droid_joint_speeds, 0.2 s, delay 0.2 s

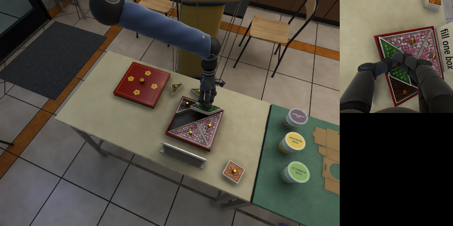R joints 85 23 -120 116 -54 -43 -147, 665 -8 896, 43 11 -89, 72 -64 27, 0, tips 0 -8 175, 15 1 174, -15 20 178. Torso joints 881. Base. Camera 1228 -213 1817, -48 -1 -88, -1 100 0

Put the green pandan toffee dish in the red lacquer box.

[-0.08, -0.01, -0.03, -0.07, 0.09, -0.05, -0.09, 1.00, 0.000, 0.000, 0.000, 0.000, 0.000, 0.000, 0.000, 0.000, 0.000, 0.000, 0.000, 0.000, 0.00]
